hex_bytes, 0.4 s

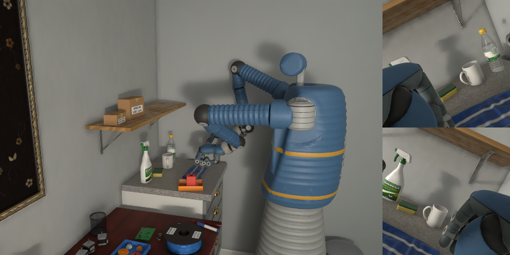R 153 647 2128, -43 90 -5, -88 -41 25, 28, tips 26 48 198, 37 102 200, 7 102 200, -22 102 194. L 75 675 1926, -33 91 23, 89 39 -25, 0, tips 37 -71 129, 32 -77 198, 11 -70 120, -18 -65 107. Camera 1637, 0 21 98, 100 0 0

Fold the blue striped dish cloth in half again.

800800800800800800D148008008008008008008008008008008008007B285B9AF7ED7B57F9FFF800800800800800800800800800800800800
